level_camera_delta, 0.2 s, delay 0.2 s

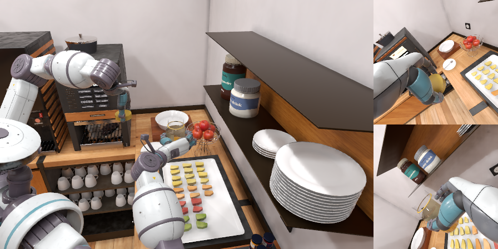R -41 578 885, -9 18 98, 100 0 9, 74, tips 21 11 154, 29 105 155, 5 106 154. L -273 526 977, 0 100 -1, 4 -1 -100, 62, tips 22 -19 153, 30 -100 155, 6 -102 155. Camera 1110, 0 51 86, 100 -1 0

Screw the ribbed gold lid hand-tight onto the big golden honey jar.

R459548537501474500485t503535495i500478498m501487498 L586495495500509500485t502467493i500522497m500512498
